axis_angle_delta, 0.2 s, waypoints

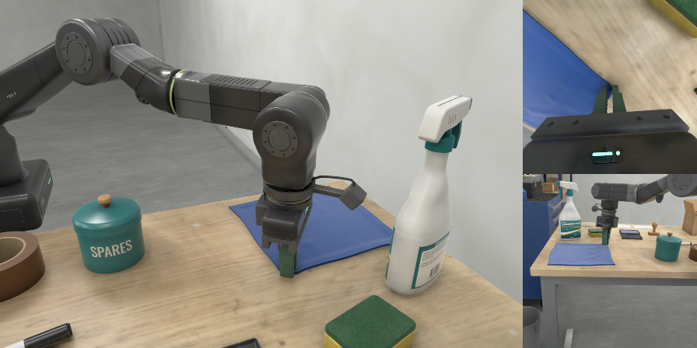R 577 -572 894, 6 8 -99, -63 -77 -10, 9. Camera 366 -997 1251, 33 85 -40, 93 -36 0

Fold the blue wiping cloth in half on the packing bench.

position: 0.3 0.5 -0.1; rotation: -0.02 0.64 -0.76 0.7; gripper: 0.4
